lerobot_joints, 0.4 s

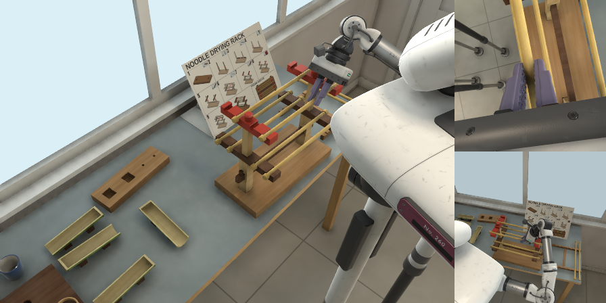R joints 82 87 -63 118 -47 99 -59, 562 -60 330, -16 55 -82, 96 28 0, 12. Torso joints 680. Base. Camera -159 610 1100, 61 -32 -72, -47 -88 0
{"j1.pos": 82.1, "j2.pos": 86.8, "j3.pos": -63.4, "j4.pos": 118.3, "j5.pos": -47.1, "j6.pos": 99.1, "j7.pos": -58.9, "grip.pos": 11, "t1.pos": 680.3, "forward.pos": 0.0, "left.pos": 0.0, "turn_left.pos": 0.0}

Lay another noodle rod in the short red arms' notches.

{"j1.pos": 82.1, "j2.pos": 86.8, "j3.pos": -63.3, "j4.pos": 118.4, "j5.pos": -47.2, "j6.pos": 99.1, "j7.pos": -58.9, "grip.pos": 20, "t1.pos": 680.3, "forward.pos": -0.1, "left.pos": 0.0, "turn_left.pos": 0.0}
